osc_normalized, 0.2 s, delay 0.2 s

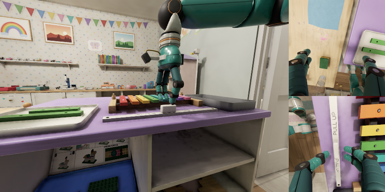R 421 -217 837, 0 0 -100, 99 -13 0, 36, tips 0 -27 145, 12 26 147, -12 26 147. L 560 368 943, 0 0 -100, 0 -100 0, 126, tips 0 75 145, 12 -74 147, -12 -74 147. Camera 171 -35 882, 92 -38 -13, -38 -93 0

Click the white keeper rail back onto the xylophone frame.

[0.002, 0.004, -0.006, 0.000, 0.000, 0.000, 0.41, 0.000, 0.000, 0.000, 0.000, 0.000, 0.000, 0.000, 0.000, 0.000, 0.000, 0.000, 0.000, 0.000, 0.000, 0.000, -1.00, 0.000, 0.000, 0.000, 0.000, 0.000, 0.000, 0.000, 0.000, 0.000]
